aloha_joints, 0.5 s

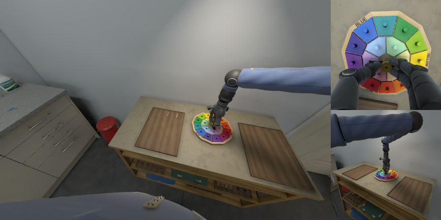R joints 100 30 -113 104 -70 4 148, 744 -126 75, 0 0 -100, 97 25 0, 20, tips 0 -23 176, 15 17 178, -15 20 178. Torso joints 716. Base. Camera 134 25 715, 66 25 -70, 35 -94 0
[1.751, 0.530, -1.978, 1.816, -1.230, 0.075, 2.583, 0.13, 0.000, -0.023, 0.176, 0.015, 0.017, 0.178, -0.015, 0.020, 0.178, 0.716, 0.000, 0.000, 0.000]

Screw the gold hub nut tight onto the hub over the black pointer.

[1.750, 0.532, -1.976, 1.816, -1.231, 0.075, 2.578, 0.21, 0.000, -0.029, 0.176, 0.015, 0.026, 0.178, -0.015, 0.028, 0.179, 0.716, 0.000, 0.000, 0.000]
